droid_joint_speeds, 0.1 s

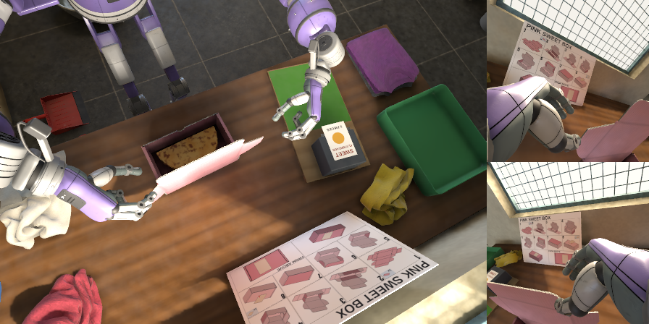R joints 117 42 -63 74 95 -63 46, 662 -130 307, -7 71 -70, 100 0 -10, 40, tips 15 19 124, 23 74 125, 6 74 125, -10 40 66. L joints 89 54 -50 73 120 -48 16, 647 229 199, 0 -88 -47, -100 0 0, 36, tips 15 -22 124, 24 -73 125, 6 -73 125, -10 -40 66. Torso joints 375. Base. Camera 823 -44 843, -20 20 -96, 47 88 8

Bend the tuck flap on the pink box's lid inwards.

[-0.16, -0.04, -0.06, 0.22, -0.18, 0.21, 0.22, 0.58, 0.000, 0.000, 0.000, 0.000, 0.000, 0.000, 0.000, 0.000, 0.000, 0.000, 0.000, 0.000, 0.00, 0.00, 0.00, -0.01, 0.00, 0.00, 0.00, 0.62, 0.000, 0.000, 0.000, 0.000, 0.000, 0.000, 0.000, 0.000, 0.000, 0.000, 0.000, 0.000, 0.000, 0.000, 0.000, 0.00]
